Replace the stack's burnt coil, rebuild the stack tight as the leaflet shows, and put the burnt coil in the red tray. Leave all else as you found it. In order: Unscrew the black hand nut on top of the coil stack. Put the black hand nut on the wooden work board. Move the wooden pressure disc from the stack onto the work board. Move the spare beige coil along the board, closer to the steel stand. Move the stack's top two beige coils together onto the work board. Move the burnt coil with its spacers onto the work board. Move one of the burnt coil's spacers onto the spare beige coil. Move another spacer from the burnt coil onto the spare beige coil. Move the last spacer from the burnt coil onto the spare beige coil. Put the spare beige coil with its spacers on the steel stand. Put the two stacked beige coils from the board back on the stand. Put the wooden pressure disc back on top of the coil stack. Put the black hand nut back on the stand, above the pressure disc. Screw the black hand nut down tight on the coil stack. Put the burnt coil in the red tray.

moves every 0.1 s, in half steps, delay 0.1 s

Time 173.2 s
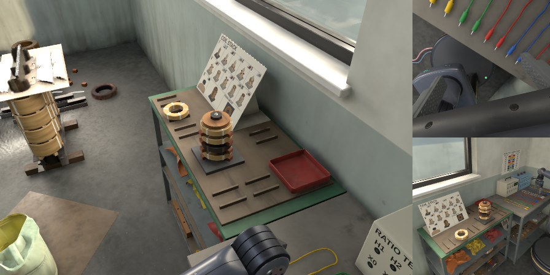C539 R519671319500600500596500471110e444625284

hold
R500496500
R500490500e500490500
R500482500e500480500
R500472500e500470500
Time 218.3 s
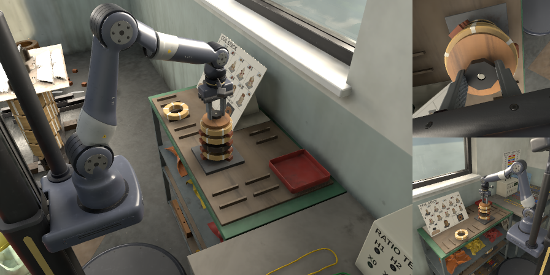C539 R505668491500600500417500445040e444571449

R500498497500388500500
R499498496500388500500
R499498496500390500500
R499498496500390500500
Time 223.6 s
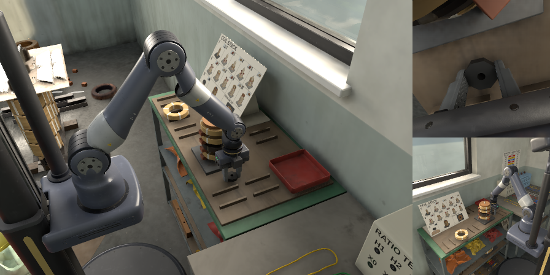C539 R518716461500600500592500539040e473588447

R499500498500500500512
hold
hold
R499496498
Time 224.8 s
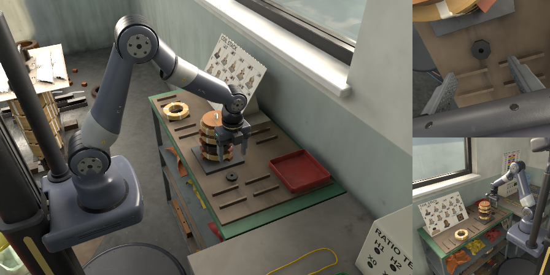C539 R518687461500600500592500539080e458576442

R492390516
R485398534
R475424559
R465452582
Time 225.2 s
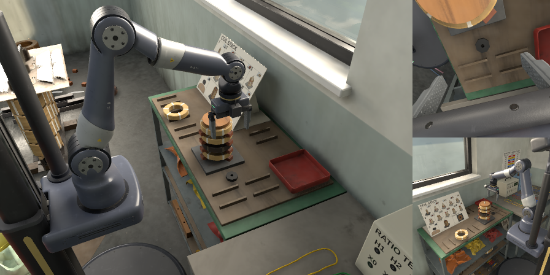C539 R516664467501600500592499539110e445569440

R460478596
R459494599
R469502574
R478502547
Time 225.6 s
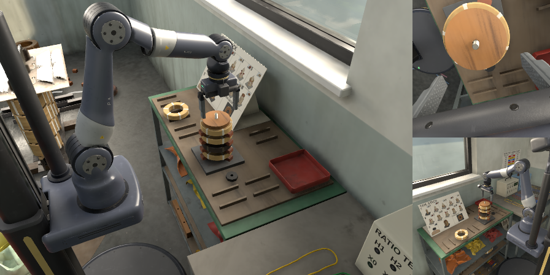C539 R508660484500600499592500539110e441569445

R489500521
R496500505
hold
hold
R499518498
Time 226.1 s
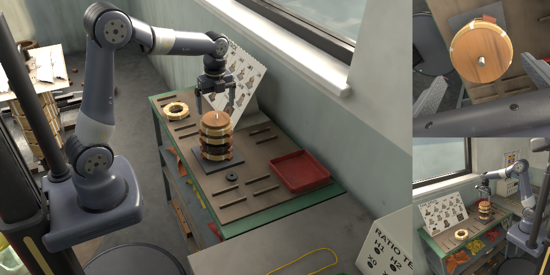C539 R505660491500600500592500539110e441569448

R500536500
R498550501
R498552501
R499540498
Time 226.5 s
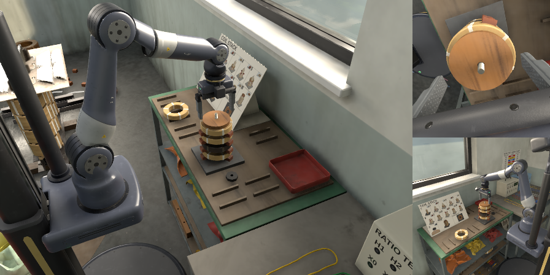C539 R505667492500600500592500539110e443570449

R499520498
R499508498
hold
hold
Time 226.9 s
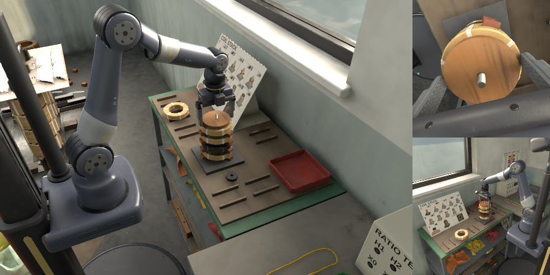C539 R505673492500600500592500539110e445572451

R500498497500500500480
hold
hold
hold
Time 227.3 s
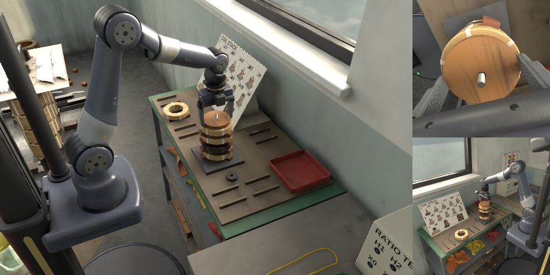C539 R505673492500600500592500539100e446572451

hold
hold
R499484498
R499466498
R499448498
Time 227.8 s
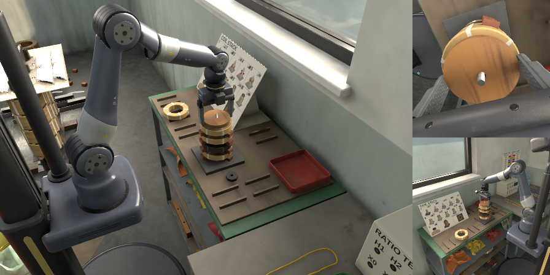C539 R505671492500600500592500539099e445571451

R500436493500502500500
R502442466500512500500
R505462434500522500500
R509482403500530500500
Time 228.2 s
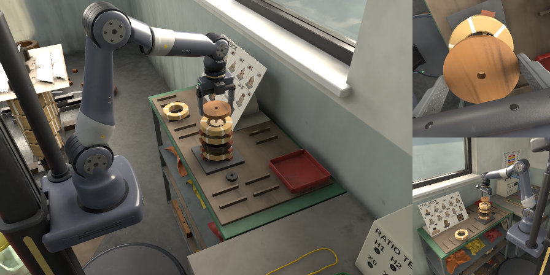C539 R506660487500600500594500533099e441569447

R513498385500536500500
R512506380500538500500
R510514382500540500500
R511528386499540498500
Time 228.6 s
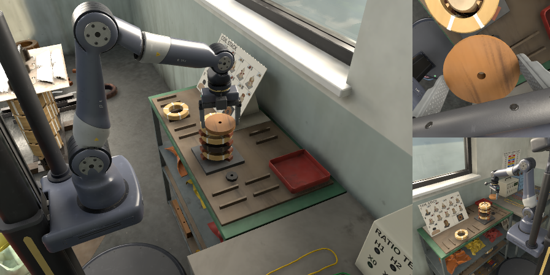C539 R508659462500600501600500506099e436566438

R510548394497538500500
R508572411498538501500
R505592434498540501500
R503608460497540500500
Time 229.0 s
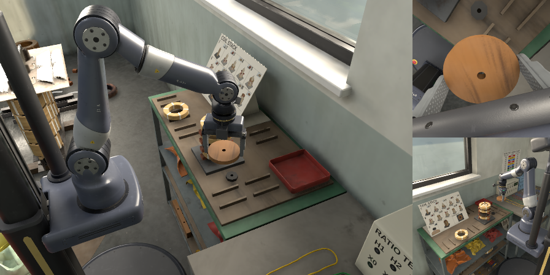C539 R511672442500600501597501477099e440567432

R500618480499538498500
R500622493500534500500
R499616498500528500500
R498596501499518498500
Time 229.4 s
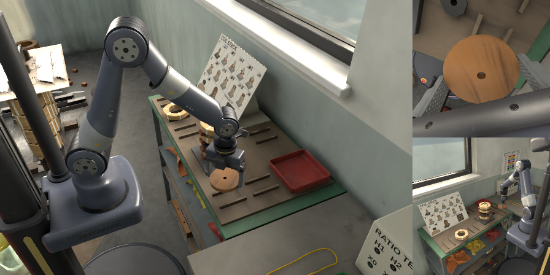C539 R511697437499600500588501452099e455573432

R497574500
R497548500
R499526498
R500508500
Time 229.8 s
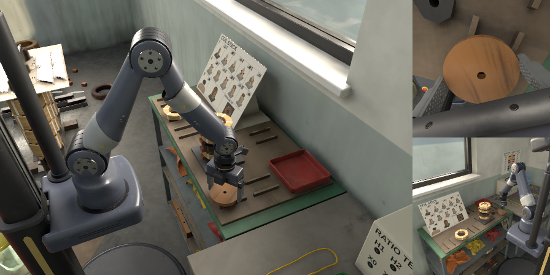C539 R511712438500600499585500447099e467581434

hold
hold
R500500500500500500514
hold
hold
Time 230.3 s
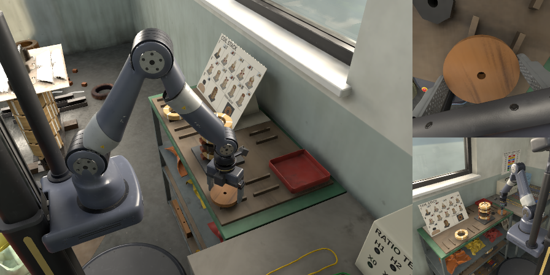C539 R511712438500600500585500447101e468582434

R497500500
R497490500
R499474498
R495448504500496500500
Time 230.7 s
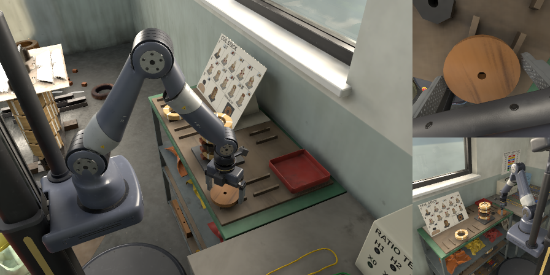C539 R511712438500600500585500447110e468581434

R490418513502488499500
R471412532500480500460
R448426554500472500460
R431452575500470500460
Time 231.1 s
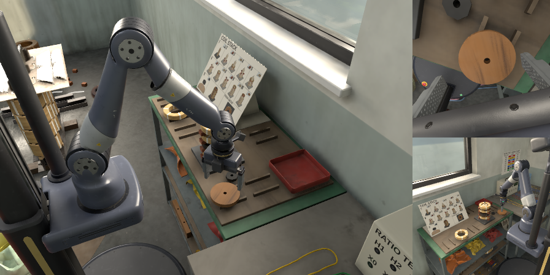C539 R508697441500600500589500454110e455573434

R424476585501470502460
R420492593501470502460
R420498596501470502460
R423500597501468502468
